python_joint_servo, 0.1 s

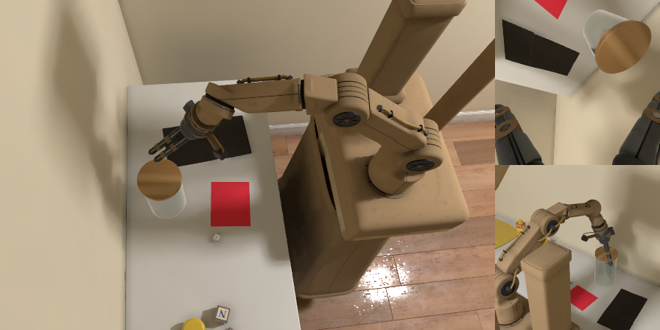R joints 99 46 59 -31 65 -56, -60 -462 1045, -24 -30 -92, 59 -80 11, 106, tips 0 -93 100, 10 93 101, -10 93 101. Torso joints 505. Camera 374 -426 1835, -40 10 -91, 11 99 6
arm.servo_j([1.733, 0.809, 1.030, -0.536, 1.129, -0.980])
arm.gripper.move(0.106)
arm.move_thumb(0.000, -0.093, 0.100)
arm.move_index(0.010, 0.093, 0.101)
arm.move_middle(-0.010, 0.093, 0.101)
torso.move(0.505)

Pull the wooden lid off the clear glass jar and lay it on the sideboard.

arm.servo_j([1.660, 0.864, 1.052, -0.466, 0.950, -1.268])
arm.move_thumb(0.000, -0.093, 0.099)
arm.move_index(0.010, 0.094, 0.100)
arm.move_middle(-0.010, 0.094, 0.100)
